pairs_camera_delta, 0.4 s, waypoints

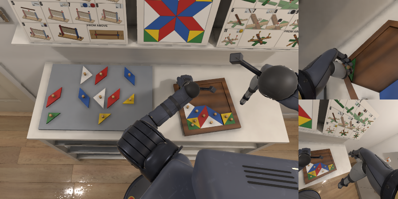R 322 -35 676, -3 41 91, 65 -69 33, 96, tips 15 -12 123, 21 106 124, 4 106 125, -13 107 122, -28 104 102. L 192 -55 1150, -3 41 91, -2 91 -41, 6, tips 15 -35 124, 24 -54 125, 6 -58 126, -9 -40 63, -21 -39 57. Base. Camera 1057, 3 -41 -91

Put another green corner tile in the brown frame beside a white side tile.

R: position x=+0 y=+0 z=+0 | L: position x=-7 y=-3 z=+3 rotation rx=+0.1 ry=+0.1 rz=+0.0 grip=-6 thumb thumb_x=-1 thumb_y=-4 thumb_z=-1 index index_x=+0 index_y=+0 index_z=+1 middle middle_x=+1 middle_y=+3 middle_z=-1 ring ring_x=+0 ring_y=+0 ring_z=+0 little little_x=+0 little_y=+0 little_z=+0 | base forward=+0 left=+0 turn_left=+0.0
